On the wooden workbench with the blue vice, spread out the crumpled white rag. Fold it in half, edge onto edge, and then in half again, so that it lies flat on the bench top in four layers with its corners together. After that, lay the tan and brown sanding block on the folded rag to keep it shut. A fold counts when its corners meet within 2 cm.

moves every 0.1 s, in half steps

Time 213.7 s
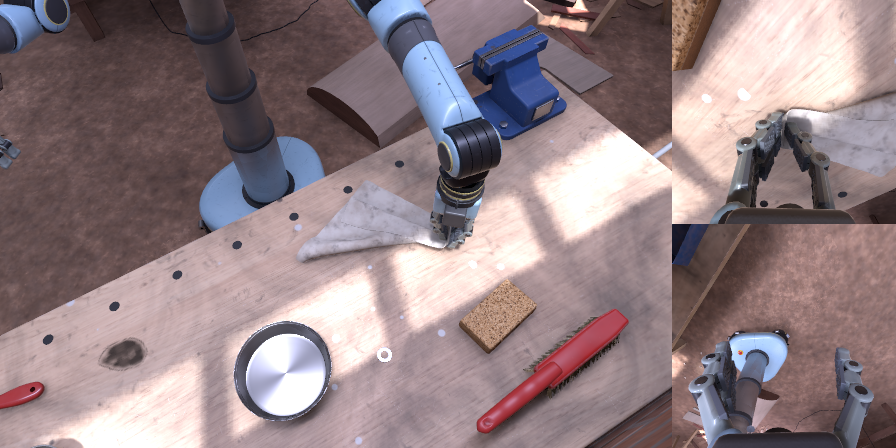C557 R313660402499600500404500528104e334630475 L535680356499600501404499528002e507603427

L527502492
L506500496
hold
hold
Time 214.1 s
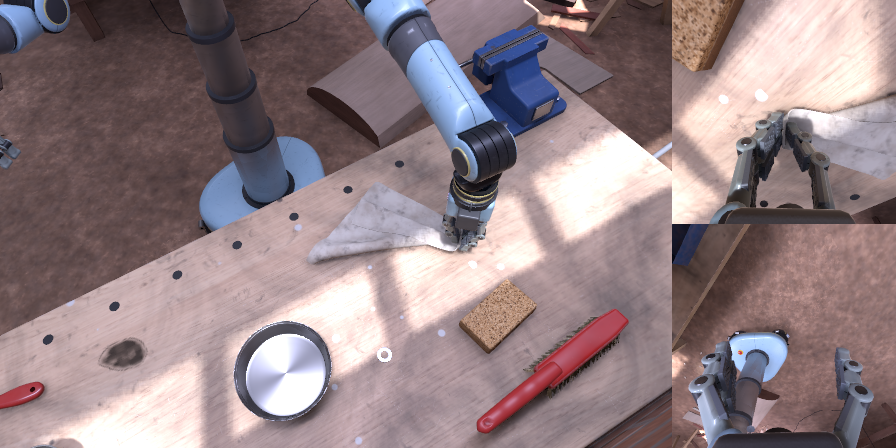C557 R313660402499600500404500528104e334630475 L538681355500600500404500528002e505598422

hold
hold
L500498500500500500521
hold
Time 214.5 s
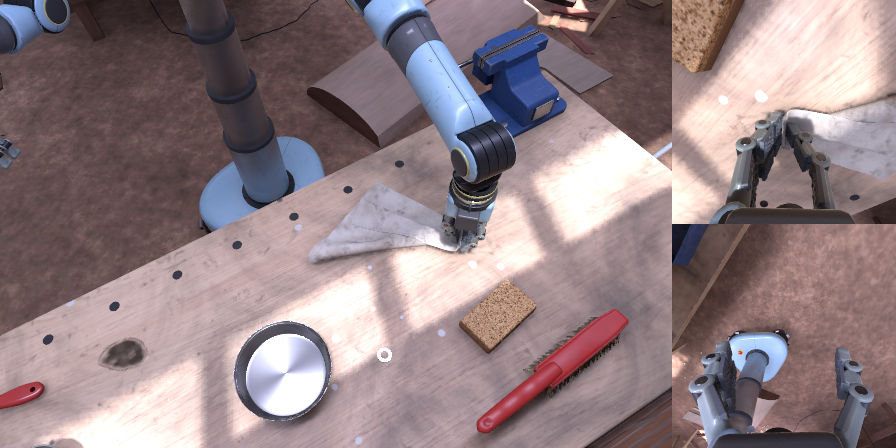C557 R313660402499600500404500528104e334630475 L538681355500600500404500528007e505598422

hold
hold
hold
hold
L509490500496500498500
